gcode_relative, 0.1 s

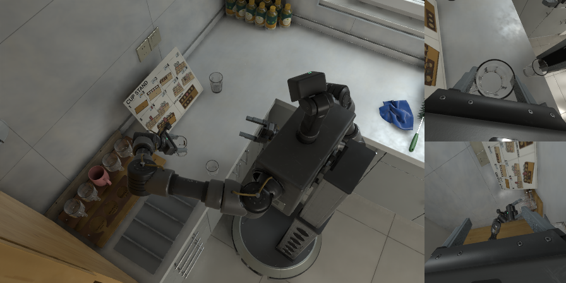R 343 -84 195, 90 39 20, 12 21 -97, 110. L 553 147 136, -22 -62 -75, -95 32 1, 75. Base. Camera -80 587 1468, 34 -35 -87, -78 -63 -5

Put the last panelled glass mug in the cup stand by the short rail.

T2 G91 G1 X2.5 Y8.7 Z4.5 A0.1 B0.0 C4.0 S65.1
